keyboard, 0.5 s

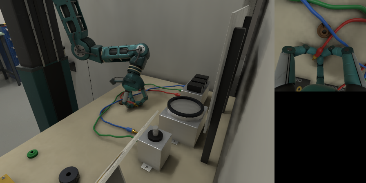R -16 430 654, 4 100 -3, 63 0 78, 11, tips 0 -20 136, 10 6 133, -9 5 134. Base. Camera 429, 0 48 88, 100 1 0

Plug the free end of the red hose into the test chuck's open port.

> d37 r3 s6 i1 q5 x11 thumb 0 1 -1 index 1 -1 0 middle -1 -1 0
